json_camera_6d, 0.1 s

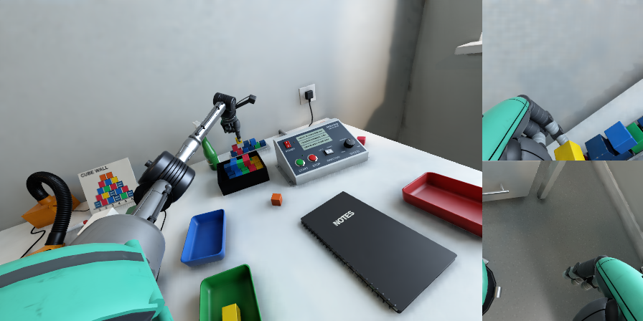R 396 612 -37, 3 96 29, 74 -22 64, 96, tips 15 -12 123, 21 106 124, 4 106 125, -13 107 122, -28 104 102. L -13 -107 776, 26 80 55, 20 51 -84, 11, tips 16 -28 124, 16 -63 125, 6 -45 63, -10 -43 56, -22 -42 51. Base. Head 48 15. Camera 1117, -28 -83 -48
{"right": {"position": [0.396, 0.612, -0.037], "rotation": [-0.672, -0.195, 0.714, 0.740, -0.215, 0.638], "gripper": 0.096, "thumb": [0.015, -0.012, 0.123], "index": [0.021, 0.106, 0.124], "middle": [0.004, 0.106, 0.125], "ring": [-0.013, 0.107, 0.122], "little": [-0.028, 0.104, 0.102]}, "left": {"position": [-0.013, -0.107, 0.776], "rotation": [0.945, -0.325, 0.025, 0.197, 0.510, -0.837], "gripper": 0.011, "thumb": [0.016, -0.028, 0.124], "index": [0.016, -0.063, 0.125], "middle": [0.006, -0.045, 0.063], "ring": [-0.010, -0.043, 0.056], "little": [-0.022, -0.042, 0.051]}, "base": [0.000, 0.000, 0.000], "head": [0.836, 0.261]}

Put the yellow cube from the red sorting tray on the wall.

{"right": {"position": [0.396, 0.612, -0.037], "rotation": [-0.672, -0.195, 0.714, 0.740, -0.215, 0.638], "gripper": 0.096, "thumb": [0.015, -0.012, 0.123], "index": [0.021, 0.106, 0.124], "middle": [0.004, 0.106, 0.125], "ring": [-0.013, 0.107, 0.122], "little": [-0.028, 0.104, 0.102]}, "left": {"position": [-0.011, -0.103, 0.784], "rotation": [0.945, -0.326, 0.024, 0.200, 0.517, -0.832], "gripper": 0.000, "thumb": [0.017, -0.040, 0.121], "index": [0.017, -0.052, 0.122], "middle": [0.006, -0.045, 0.063], "ring": [-0.010, -0.043, 0.056], "little": [-0.021, -0.042, 0.051]}, "base": [0.000, 0.000, 0.000], "head": [0.835, 0.264]}
